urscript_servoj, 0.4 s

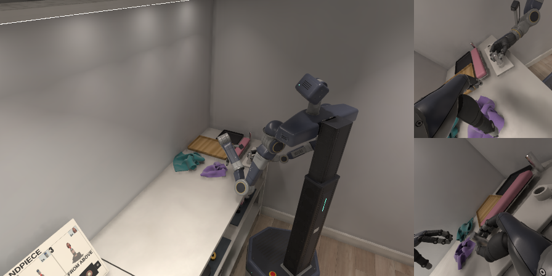R joints 67 39 -136 87 62 30 64, 417 29 70, 14 99 -3, 99 -15 -5, 18, tips 15 28 124, 24 60 126, 6 62 126, -10 43 55, -22 42 51. L joints 73 31 -63 111 61 -95 -41, 405 223 124, 0 0 -100, -57 82 0, 96, tips 15 12 123, 21 -106 124, 4 -106 125, -13 -107 122, -28 -104 102. Torso joints 601. Base. Camera -753 1221 1179, 71 -49 -51, -56 -83 2
servoj([1.1643, 0.6799, -2.3650, 1.5198, 1.0807, 0.5287, 1.1153]) # right
rq_move(208) # right
set_thumb([0.015, 0.028, 0.124]) # right
set_index([0.024, 0.060, 0.126]) # right
set_middle([0.006, 0.062, 0.126]) # right
set_ring([-0.010, 0.043, 0.055]) # right
set_little([-0.022, 0.042, 0.051]) # right
servoj([1.2789, 0.5491, -1.1077, 1.9371, 1.0568, -1.6568, -0.7205]) # left
rq_move(0) # left
set_thumb([0.015, 0.012, 0.123]) # left
set_index([0.021, -0.106, 0.124]) # left
set_middle([0.004, -0.106, 0.125]) # left
set_ring([-0.013, -0.107, 0.122]) # left
set_little([-0.028, -0.104, 0.102]) # left
set_torso([0.601])
set_base([0.000, 0.000, 0.0000])

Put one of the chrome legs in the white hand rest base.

servoj([1.1650, 0.6804, -2.3653, 1.5208, 1.0810, 0.5282, 1.1150]) # right
rq_move(179) # right
set_thumb([0.014, 0.022, 0.124]) # right
set_index([0.024, 0.068, 0.126]) # right
set_middle([0.006, 0.069, 0.126]) # right
set_ring([-0.010, 0.042, 0.056]) # right
set_base([0.000, 0.000, 0.0002])
